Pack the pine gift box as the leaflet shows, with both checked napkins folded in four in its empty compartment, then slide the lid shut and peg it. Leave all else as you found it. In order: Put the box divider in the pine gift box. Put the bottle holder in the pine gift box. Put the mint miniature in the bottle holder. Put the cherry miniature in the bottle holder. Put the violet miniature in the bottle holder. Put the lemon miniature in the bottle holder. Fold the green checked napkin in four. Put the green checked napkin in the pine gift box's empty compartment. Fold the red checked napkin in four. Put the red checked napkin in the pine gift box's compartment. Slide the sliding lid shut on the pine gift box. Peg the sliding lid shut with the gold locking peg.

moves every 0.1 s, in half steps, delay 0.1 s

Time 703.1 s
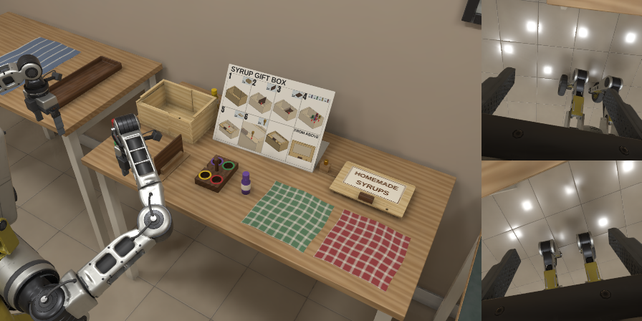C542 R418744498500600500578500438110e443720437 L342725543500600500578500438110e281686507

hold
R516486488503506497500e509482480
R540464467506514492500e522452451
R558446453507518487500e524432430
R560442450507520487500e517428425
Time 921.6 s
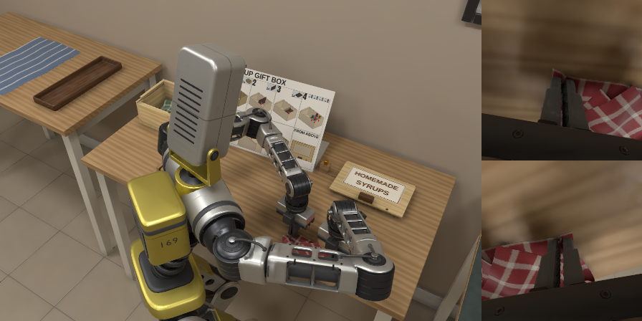C542 R567784456501600500576499435006e566704388 L538784480501600500575499434004e509724546

hold
hold
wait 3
R500494503 L499492501
R500480503 L500480503
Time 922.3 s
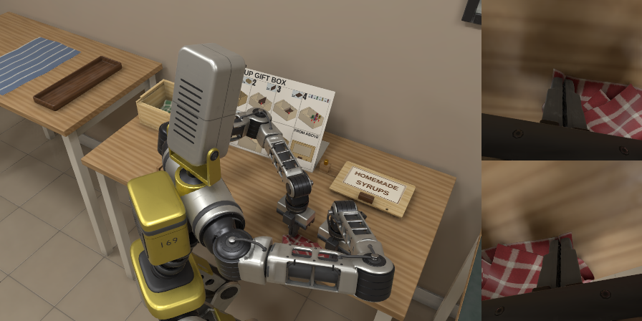C542 R567784456500600500576500435002e566704388 L538784480500600501575500434002e509724546

R503470503 L503470503
R503466503 L501468501
R501460507501500499500 L500460506501498499500
R498450510503498497500 L498450507503498497500e503466506
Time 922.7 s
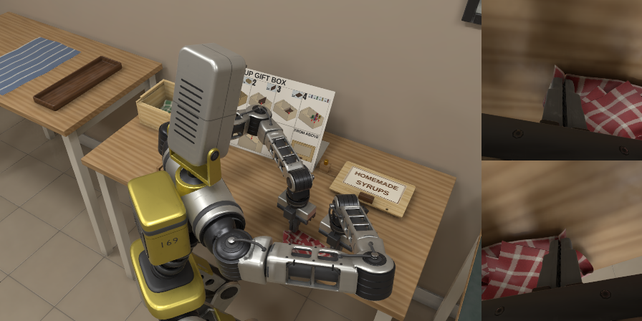C542 R567778456500600501576500435002e566702387 L538778481500600501576500434002e510721547

R498446510504496496500e494472497 L498446507504498496500
R500446511504496496500 L498446507504496496500
R500446511504498496500 L498446507506496497500
R500446511503498497500 L497446506506496497500
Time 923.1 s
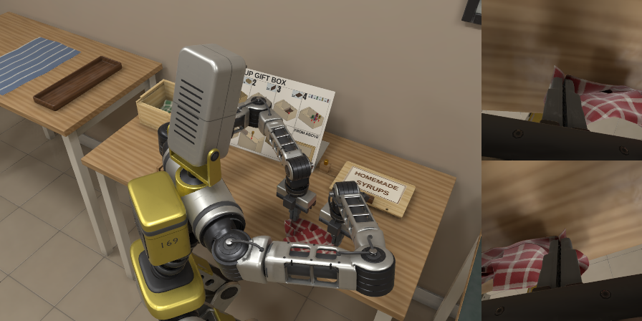C542 R567766459503600504577500437002e565696386 L538766483503600504577500436002e510713548

R501444510503496497500 L497446506
R501446513504496496500 L497446508504498496500
R500448508507498496500 L496446507506496494500
R497450506507496496500 L494448503507496496500
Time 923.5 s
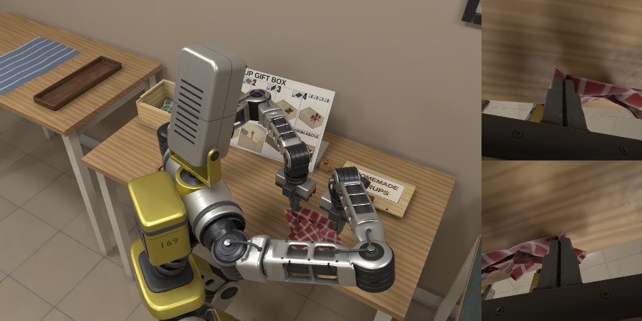C542 R567753461506599508579500438002e563691385 L537753484507599508579500439002e510705548

R496450504507496496500 L493450501507496496500e499448493
R496450507507496493500 L491450503509496495500e493432493
R496448507507496493500e489476491 L493448504509496495500e489428491
R496446507507496496500 L494448503507496496500e486434491
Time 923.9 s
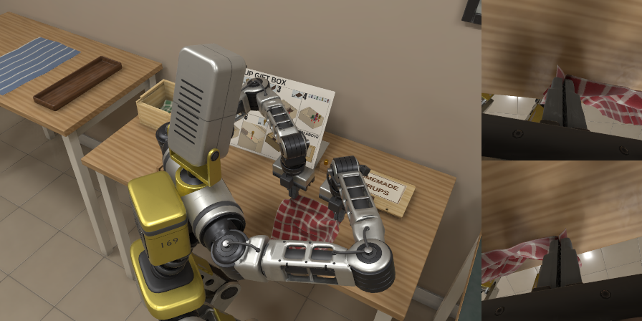C542 R566743463510599513580500441002e562688383 L535743485510599513580500440002e509695546

R498446507507496496500 L496448504507496496500
R497448506507496496500 L493450504507496496500e485446490
R494448506509496495500 L491448503506496494500e480438488
R493450504507498493500 L493452501506498494500
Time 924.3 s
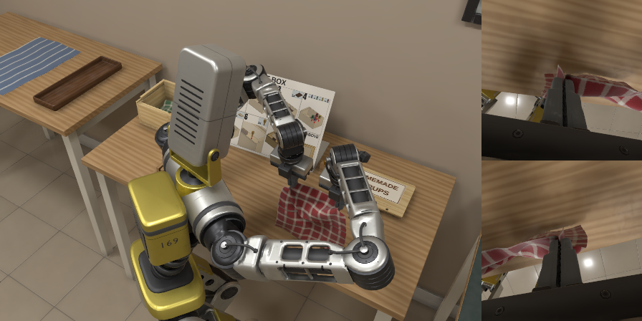C542 R565731464512597519582500443002e560683382 L534731485513597519582500443002e506682544

R497470503503498497500 L496472501504498496500
hold
L500500500
hold
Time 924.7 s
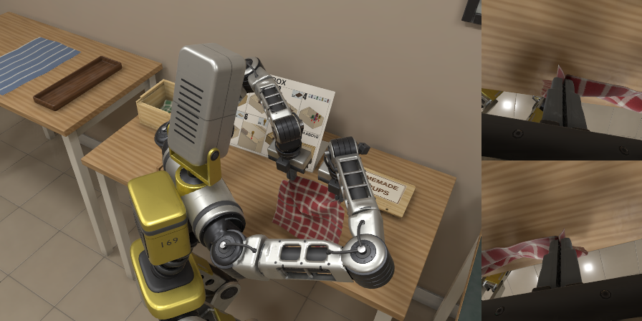C542 R565726464514597521583500444002e559681381 L533726486515597521583500444002e504676543

hold
hold
hold
hold
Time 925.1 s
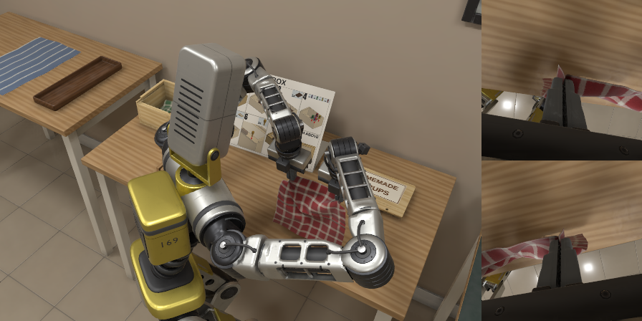C542 R565726464514597521583500444002e559681381 L533726485515597521583500444002e504676543

hold
hold
hold
hold
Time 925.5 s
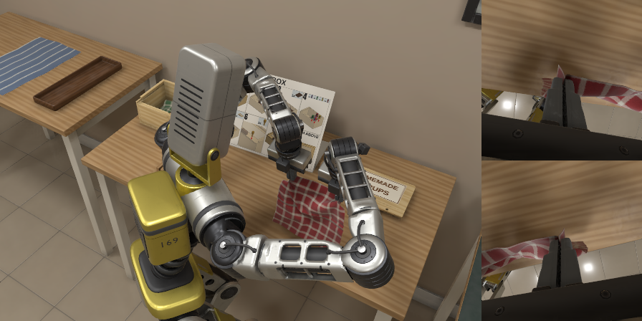C542 R565726464514597521583500444002e559681381 L533726485515597521583500444002e504676543

hold
hold
hold
hold
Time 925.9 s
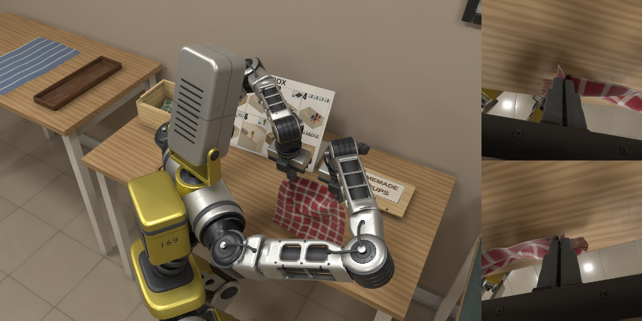C542 R565726464514597521583500444002e559681381 L533726485515597521583500444002e504676543

hold
hold
hold
hold
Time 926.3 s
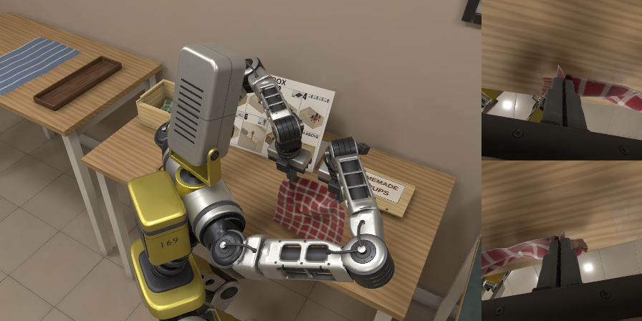C542 R565726464514597521583500444002e559681381 L533726485515597521583500444002e504676543

hold
hold
hold
hold
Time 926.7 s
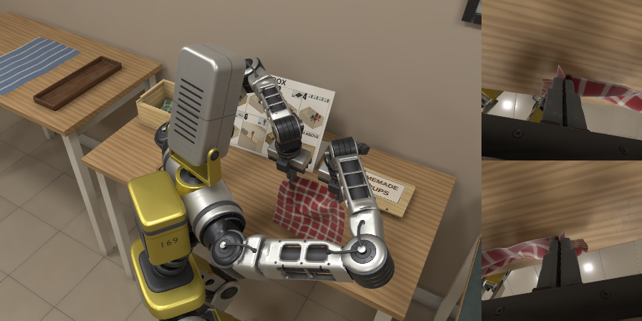C542 R565726464514597521583500444002e559681381 L533726485515597521583500444002e504676543

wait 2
R493514493 L493514490
R486528486500498500500 L486526480499498501500
R485534481499498501500 L485532476
R488532481497498503500 L486530480499498501500
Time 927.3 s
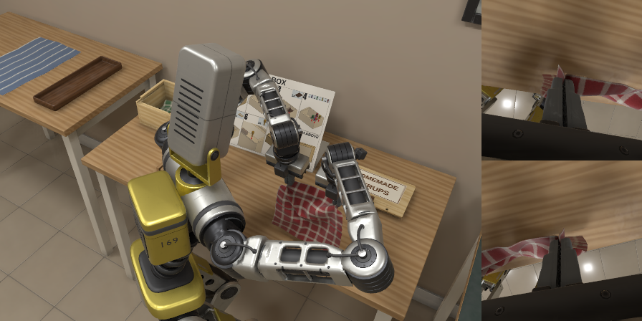C542 R563730462514597521583500445002e559682379 L531730483514597521583500444002e505677541

R497530497 L496528496497498503500
R510530513499498501500 L507528513497498503500
R516530523497496500500 L512530521496496501500
R516530526 L514530523
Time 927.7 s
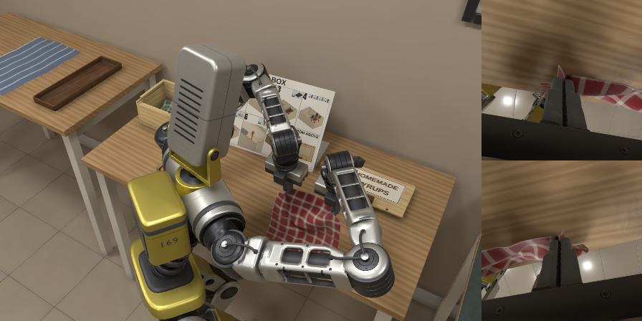C542 R563736463512597520584500446002e560685379 L531736483512597520584500446002e507680541

R515530527499498501500 L515532524
R515532527e509504530 L519534526
R518534527 L519534529499500501500e494516520
R521532530 L519532529
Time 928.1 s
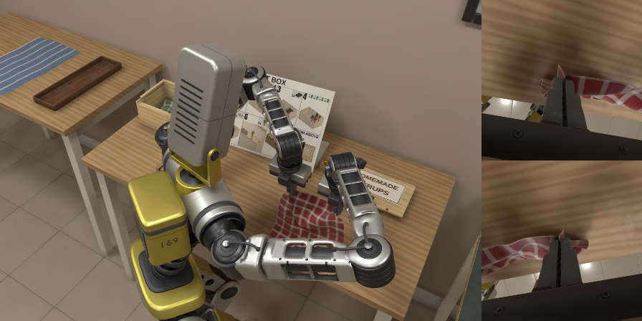C542 R567743469511598518585500447002e562687386 L535744488512598519585500447002e506685546

R519534529500500500500 L519532529
R519536526 L516534529
R518534527 L516534529
R518534527499500501500 L519534529499500501500
